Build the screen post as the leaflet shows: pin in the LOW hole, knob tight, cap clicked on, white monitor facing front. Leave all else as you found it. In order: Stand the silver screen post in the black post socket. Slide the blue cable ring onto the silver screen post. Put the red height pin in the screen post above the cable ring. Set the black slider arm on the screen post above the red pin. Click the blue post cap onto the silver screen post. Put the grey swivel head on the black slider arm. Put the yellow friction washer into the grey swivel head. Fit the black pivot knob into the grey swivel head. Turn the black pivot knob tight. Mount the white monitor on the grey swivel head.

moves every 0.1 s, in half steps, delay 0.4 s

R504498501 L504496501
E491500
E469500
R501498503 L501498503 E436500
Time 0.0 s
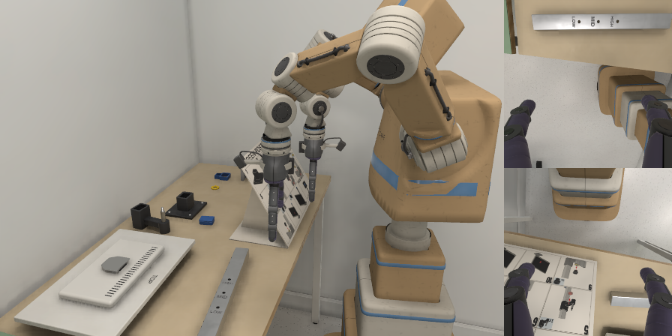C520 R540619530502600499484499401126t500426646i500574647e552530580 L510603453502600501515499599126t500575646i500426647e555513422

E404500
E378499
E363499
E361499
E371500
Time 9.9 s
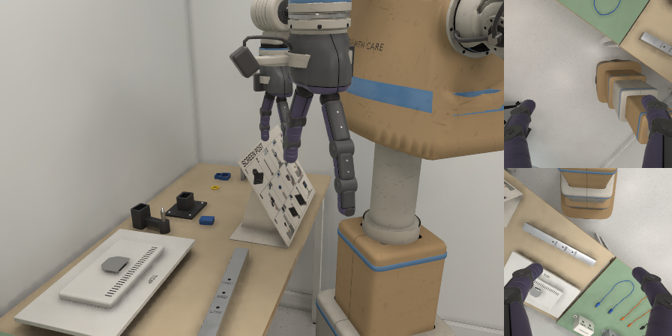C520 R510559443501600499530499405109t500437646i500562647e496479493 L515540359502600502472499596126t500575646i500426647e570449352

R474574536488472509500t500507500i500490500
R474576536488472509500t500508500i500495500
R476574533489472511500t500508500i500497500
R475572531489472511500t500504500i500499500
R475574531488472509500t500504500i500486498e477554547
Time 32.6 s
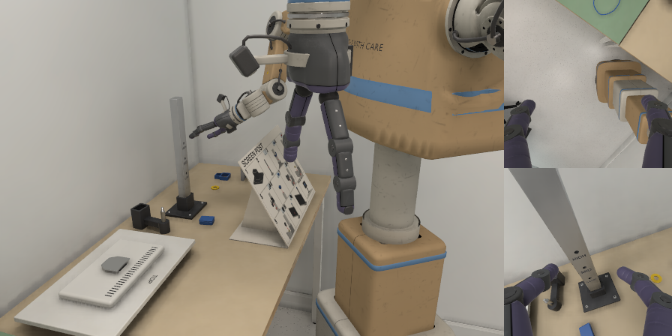C520 R455597591423551537556528578072t500455646i500544646e524515598 L515540360502600502472499596126t500575646i500426647e570450352

R508490506473526507500
R510490508475526507500
R512492507475526507500
R510490508473526507500
R510490508473524507500
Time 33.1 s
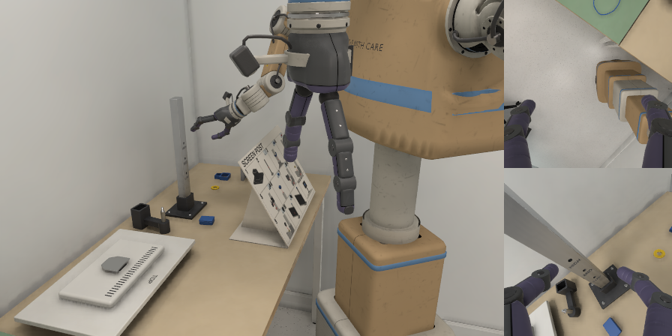C520 R457596593427555541568549555072t500455646i500544646e527511600 L515540360502600502472499596126t500575646i500426647e570450352

R512490507475524507500
R512492505475524507500
R510492508473526507500
R510490508473526507500
R511490510473526507500
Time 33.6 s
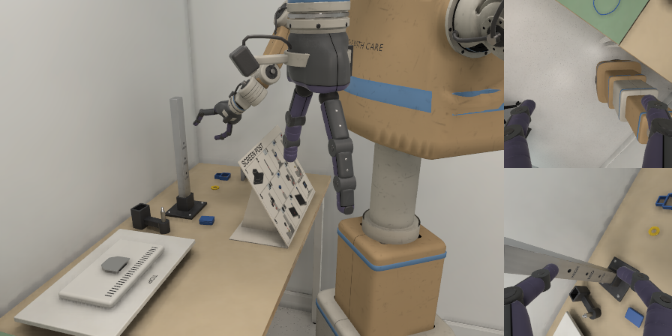C520 R459594596434561543573564523072t500455646i500544646e531507602 L515540360502600502472499596126t500575646i500426647e570450352

R511490510473526507500
R511490510473526507500
R512492507473524507500
R510490508473524507500
R510490508473526507500
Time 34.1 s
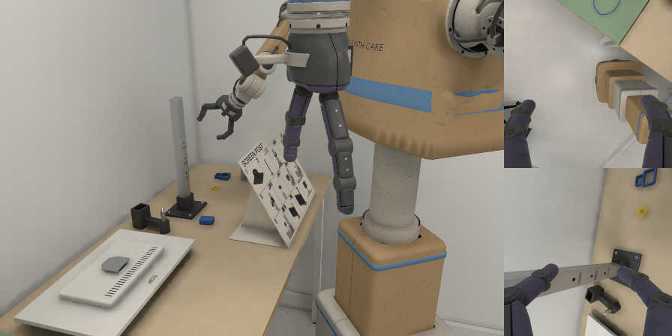C520 R462593598439567543570571489072t500455646i500544646e535505603 L515540360502600502472499596126t500575646i500426647e570450352

R511490510475526507500
R508490508475526507500
R510490508473526507500
R510490508473526507500
R510492508473524507500e523502502
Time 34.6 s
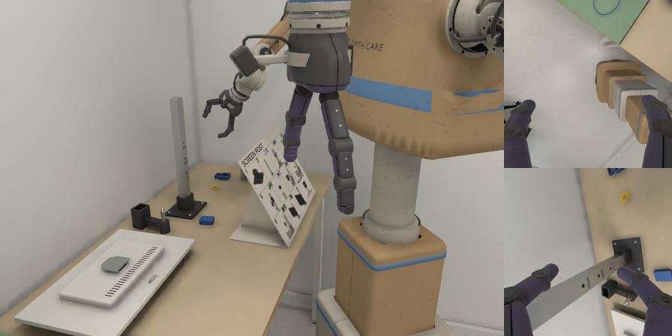C520 R464591601444573538558568455072t500455646i500544646e539502604 L515540360502600502472499596126t500575646i500426647e570450352

R511492510473524507500
R508490508473524509500
R508490508475524507500
R508490508475524507500
R510490508475524507500
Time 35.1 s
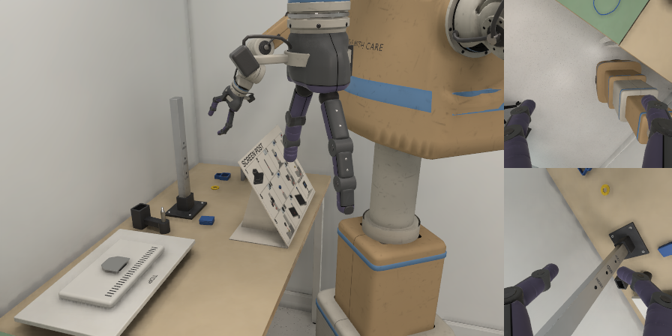C520 R466590603447578533539557427072t500455646i500544646e545501605 L515540360502600502472499596126t500575646i500426647e569449352

R510488508473526507500
R511490510473526509500
R511490510473524509500
R511490510473524507500
R510490508477524506500
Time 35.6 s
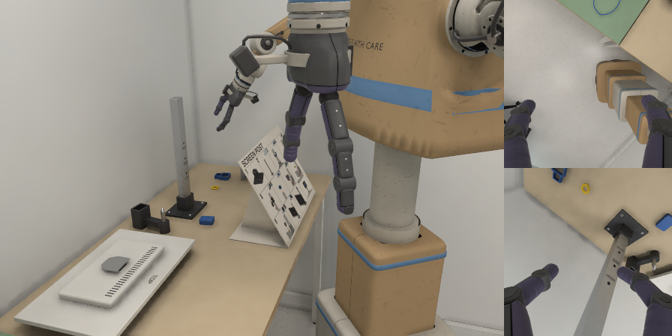C520 R469588605448582524514536408072t500455646i500544646e550501605 L515540360502600502472499596126t500575646i500426647e569449352

R510492506479520506500
R507492504483516505500
R507494504485514504500
R507494502490510503500
R504494501495506503500
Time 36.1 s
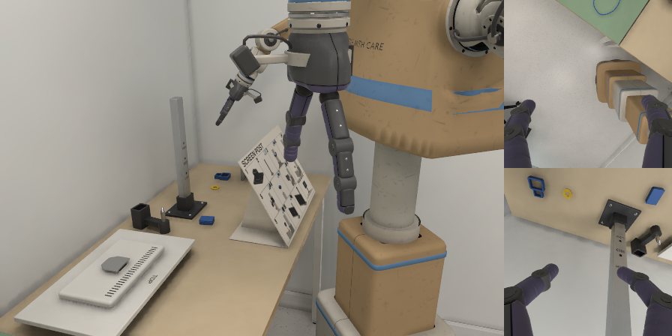C520 R471586608447583516488512401072t500455646i500544646e556500605 L515540360502600502472499596126t500575646i500426647e569449352

R504496499
R504498499500500500500
hold
R502496499
hold
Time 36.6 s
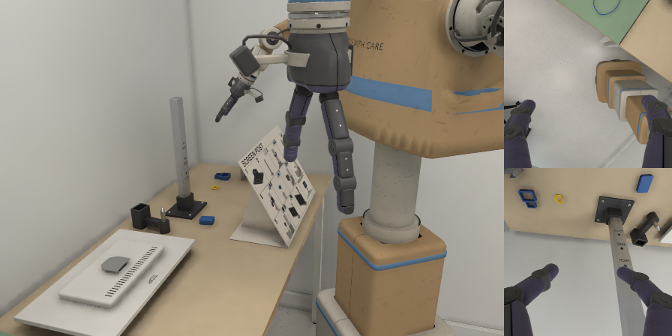C520 R472586609446583513477500403072t500455646i500544646e558500605 L515540360502600502472499596126t500575646i500426647e569449352

B499495500
B496485499
B493475498
B491467498
B490461498
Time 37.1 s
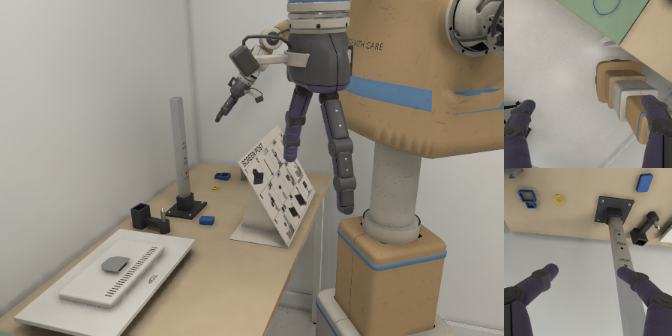C520 R472586609446583513477499403072t500455646i500544646e558500605 L515540360502600502472499596126t500575646i500426647e569449352

B488456497
B488454497
B488455497
B489458497
B490464497
